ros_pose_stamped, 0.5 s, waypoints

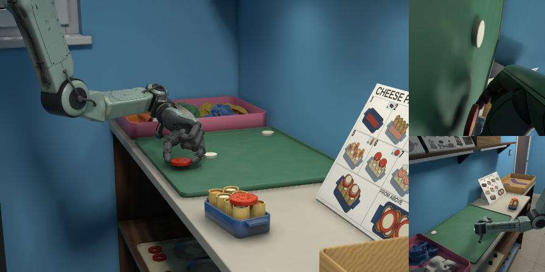R 452 -141 33, -70 -51 -50, 59 -81 0, 34, tips 18 19 149, 19 91 150, 8 54 79, -13 51 70. Base. Camera -686 -1455 501, 66 71 -23, 73 -68 -2
pose: {position: {x: 0.4521, y: -0.1411, z: 0.0332}, orientation: {x: 0.823, y: 0.271, z: -0.475, w: 0.155}}
gripper: {position: 0.0343}
thumb: {thumb_x: 0.0179, thumb_y: 0.0187, thumb_z: 0.1486}
index: {index_x: 0.0190, index_y: 0.0906, index_z: 0.1499}
middle: {middle_x: 0.0084, middle_y: 0.0537, middle_z: 0.0787}
ring: {ring_x: -0.0132, ring_y: 0.0508, ring_z: 0.0698}
base: {forward: 0.0000, left: 0.0000, turn_left: 0.000}

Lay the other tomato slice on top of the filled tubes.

pose: {position: {x: 0.4257, y: -0.1941, z: 0.0812}, orientation: {x: 0.817, y: 0.287, z: -0.473, w: 0.164}}
gripper: {position: 0.0190}
thumb: {thumb_x: 0.0187, thumb_y: 0.0254, thumb_z: 0.1482}
index: {index_x: 0.0196, index_y: 0.0840, index_z: 0.1493}
middle: {middle_x: 0.0084, middle_y: 0.0537, middle_z: 0.0786}
ring: {ring_x: -0.0131, ring_y: 0.0504, ring_z: 0.0702}
